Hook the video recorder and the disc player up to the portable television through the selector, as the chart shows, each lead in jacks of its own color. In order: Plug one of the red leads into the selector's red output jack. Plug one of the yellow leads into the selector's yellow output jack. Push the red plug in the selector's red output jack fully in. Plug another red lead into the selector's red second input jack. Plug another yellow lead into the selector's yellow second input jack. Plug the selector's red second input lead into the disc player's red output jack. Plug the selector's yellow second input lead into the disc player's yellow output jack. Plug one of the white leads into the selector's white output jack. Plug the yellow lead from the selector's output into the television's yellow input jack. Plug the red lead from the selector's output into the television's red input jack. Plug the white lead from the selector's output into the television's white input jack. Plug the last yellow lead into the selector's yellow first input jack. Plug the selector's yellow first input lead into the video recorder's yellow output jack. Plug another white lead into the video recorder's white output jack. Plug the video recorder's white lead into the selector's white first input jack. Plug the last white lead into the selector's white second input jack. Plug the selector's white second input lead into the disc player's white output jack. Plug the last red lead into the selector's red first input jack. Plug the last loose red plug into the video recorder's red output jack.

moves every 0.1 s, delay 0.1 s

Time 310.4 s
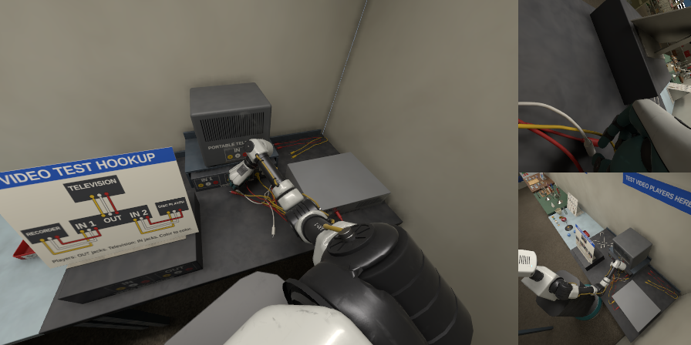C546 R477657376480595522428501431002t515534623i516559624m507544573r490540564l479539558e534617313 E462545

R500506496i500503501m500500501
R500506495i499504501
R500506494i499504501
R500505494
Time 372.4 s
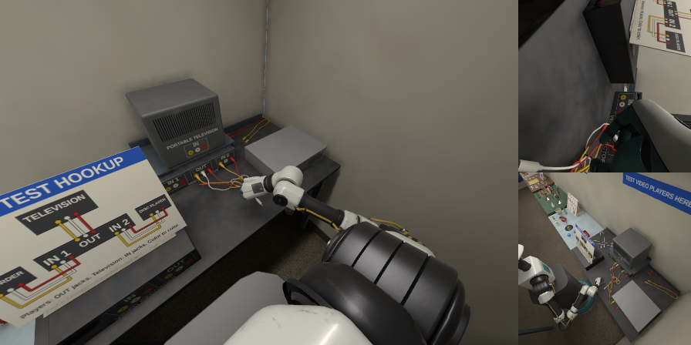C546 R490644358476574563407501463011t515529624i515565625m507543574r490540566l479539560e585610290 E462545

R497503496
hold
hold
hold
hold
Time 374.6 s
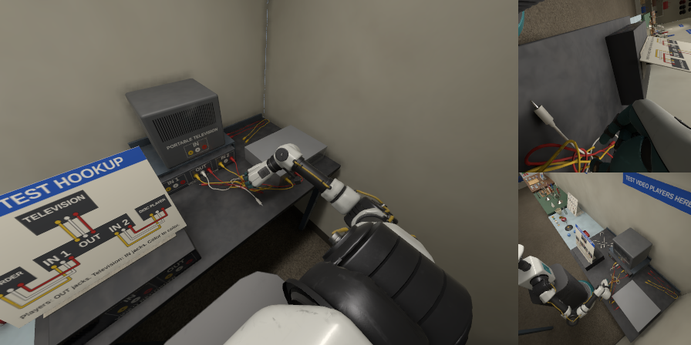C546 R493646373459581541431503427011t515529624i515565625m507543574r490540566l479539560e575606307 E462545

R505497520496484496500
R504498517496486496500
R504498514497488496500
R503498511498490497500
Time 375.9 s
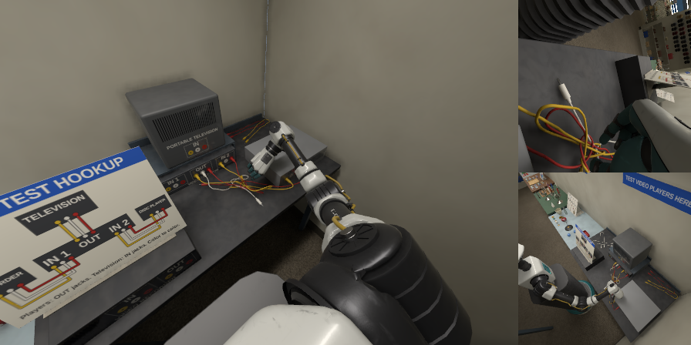C546 R496645383455587522457500410011t515529624i515565625m507543574r490540566l479539560e550606322 E462545

R501501491500500501500
R502502486501500502500
R502503483
R502504481501500502500
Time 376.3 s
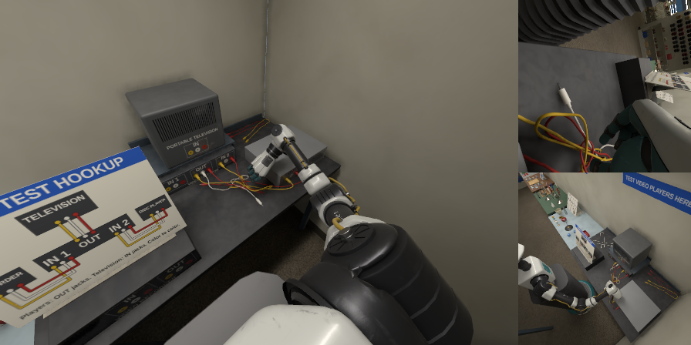C546 R496647379454586523456500410011t515529624i515565625m507543574r490540566l479539560e553607320 E462545

R502504480501500502500
R502505480501500503500
R501507482
R500511486501500502500
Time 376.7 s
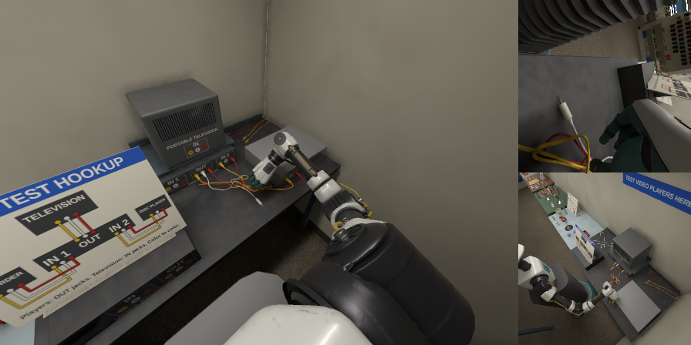C546 R497649372452584524456500410011t515529624i515565625m507543574r490540566l479539560e562608315 E462545

R499513490
R499514494
R498513496
R499509499
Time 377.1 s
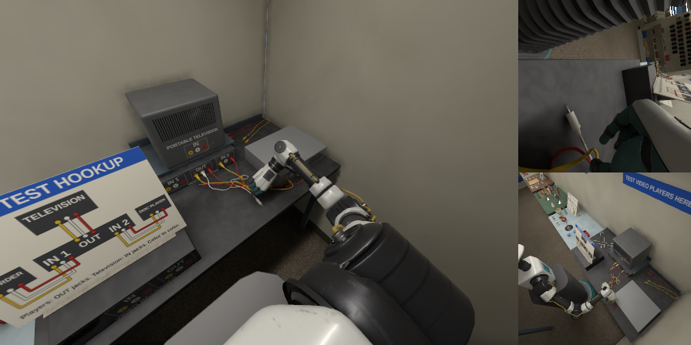C546 R497655369451584524456501410011t515529624i515565625m507543574r490540566l479539560e564610311 E462545

R499506499
hold
R499500499
hold
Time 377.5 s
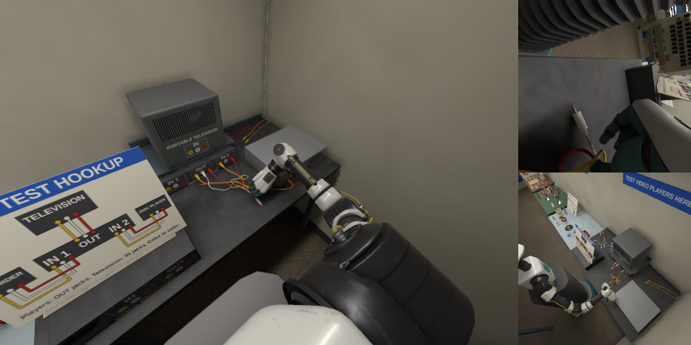C546 R496657369451584524456500410011t515529624i515565625m507543574r490540566l479539560e563611310 E462545

hold
hold
hold
R501498498
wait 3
Rt500505500i500496500
hold
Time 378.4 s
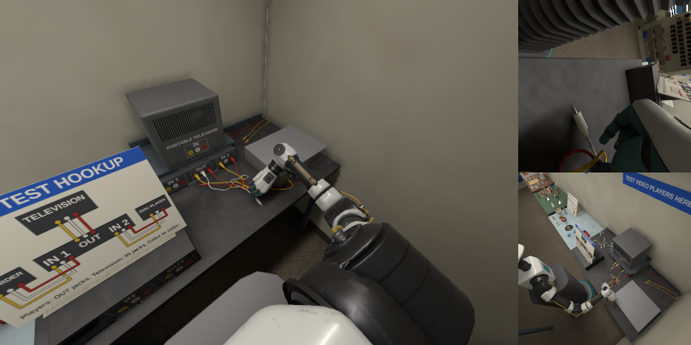C546 R497657369451584524456500410011t515529624i515565625m507543574r490540566l479539560e563611310 E462545

Rt500505500i500495500
Rt500504500i501495500
Rt500504500i501495500
Rt500504500i501495500
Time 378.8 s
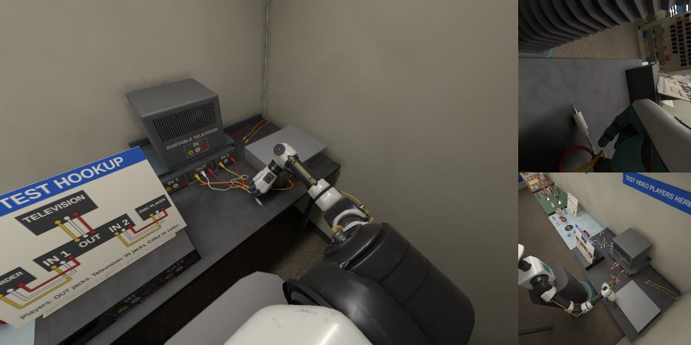C546 R497657369451584524456500410002t515534624i516559625m507543574r490540566l479539560e563611310 E462545

Rt499504500i500495500
Rt499504500i500495500
Rt500505500i501495499
Rt500505500i501494499
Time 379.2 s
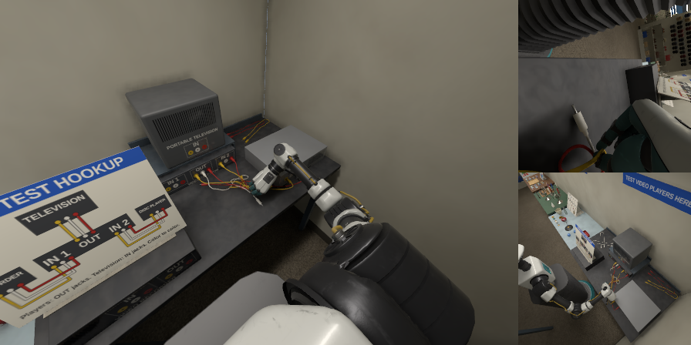C546 R497657369451584524456500410000t515539624i516553626m507543574r490540566l479539560e563611310 E462545

Rt500506500
Rt500506500
Ri500498499
Rt501510496i502489496m500500499r500500499l500500499
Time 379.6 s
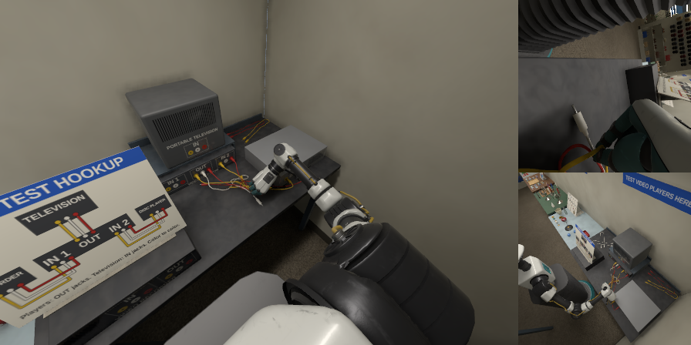C546 R497657369451584524456500410000t515542626i517553626m507543574r490540566l479539560e563611310 E462545

Rt502517494i503482494m500500497r500500497l500500497
Rt502521492i503478491
Rt502520492m500500497r500500497l501500497
Ri502481491m500500497r500500497
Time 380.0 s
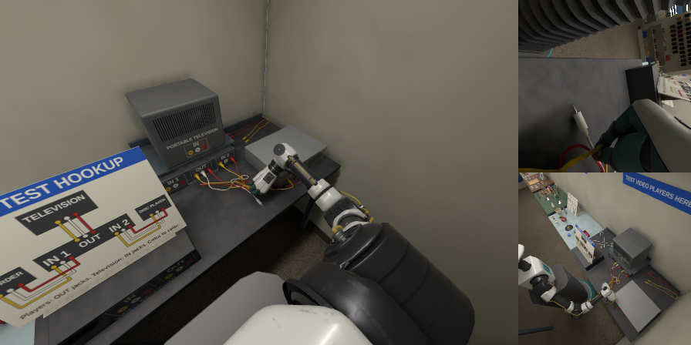C546 R497657369451584524456500410000t515544625i518551626m507544571r490540563l479539557e563611310 E462545

Ri501481491m500500497l501501498
R500496499m500500497r500500497l500500498
R499494498m500500497l500500498
R499492497m500500497r500501497l500500498
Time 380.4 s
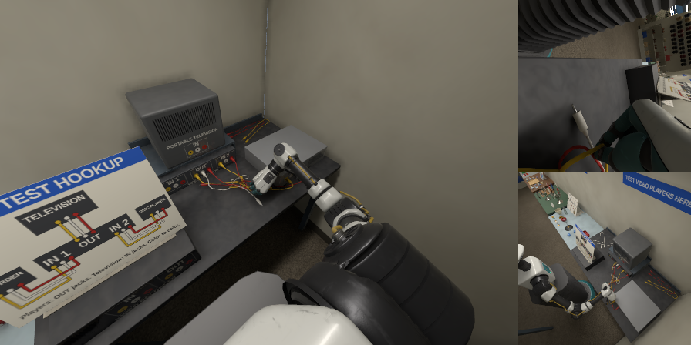C546 R497657369451584524456500410000t514544625i518550625m507544568r490540560l479540555e563611310 E462545

R499492496500501501500m500500497l500501498
R499492496
R500493496m500501498r500501499l500501499
R500493497l500501499
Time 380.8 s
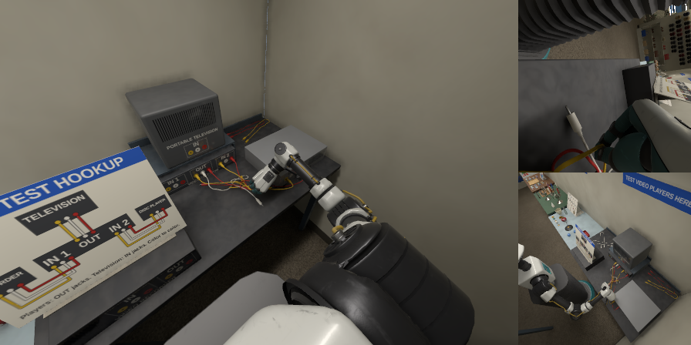C546 R496655368450583525455500411000t514544625i518550625m507544564r490541557l479540552e565610310 E462545

R500493497500501500500r500501499
R499492497r499501499l500501499
R500492497r499501499
R500493496r500501499
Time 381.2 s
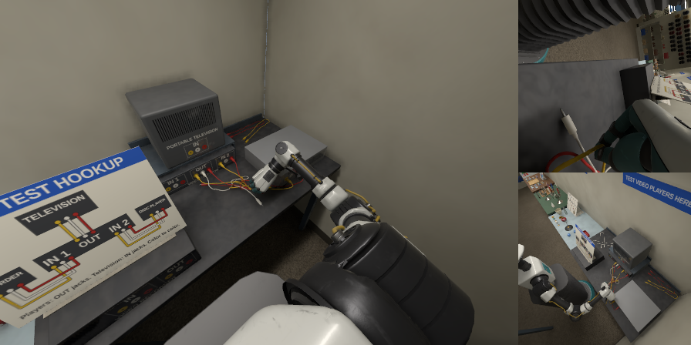C546 R496653367451583525455500411000t514544625i518550625m507545563r490542556l478542551e567609310 E462545

R500494495
R499494495500501500500r500501500
R499494495
R499494494
